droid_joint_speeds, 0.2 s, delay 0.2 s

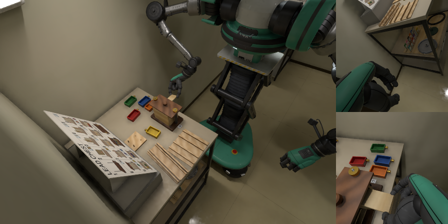R joints 81 61 -131 136 -163 86 24, 330 -237 896, 59 26 -77, 1 -95 -32, 25, tips 15 19 124, 15 74 125, 7 45 63, -10 42 56, -22 42 51. L joints -33 38 26 106 75 -61 -56, 306 409 845, 0 0 -100, -80 60 0, 13, tips 15 -33 124, 24 -61 125, 7 -61 125, -10 -40 66, -21 -39 60. Torso joints 368. Base. Camera 862 297 1672, -41 -48 -78, -67 74 -9

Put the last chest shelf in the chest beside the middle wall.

[0.01, 0.00, 0.01, -0.04, 0.02, -0.03, -0.02, 0.89, 0.000, 0.000, 0.000, 0.000, 0.000, 0.000, 0.000, 0.000, 0.000, 0.000, 0.000, 0.000, 0.000, 0.000, 0.000, 0.00, 0.00, 0.00, 0.00, 0.00, 0.00, 0.00, 0.86, 0.000, 0.000, 0.000, 0.000, 0.000, 0.000, 0.000, 0.000, 0.000, 0.000, 0.000, 0.000, 0.000, 0.000, 0.000, 0.000, 0.000, 0.000, 0.00]
